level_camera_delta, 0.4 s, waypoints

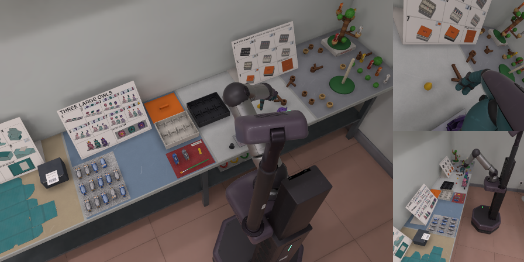R 304 1369 1163, -1 100 0, 47 0 88, 75, tips 15 2 124, 24 91 125, 7 92 125, -10 40 66, -21 40 59. Base. Camera 1526, -4 81 58, 100 5 0

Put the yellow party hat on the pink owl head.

R502546588500452500501i500500500m500500500r500500500l500499501 B500500500
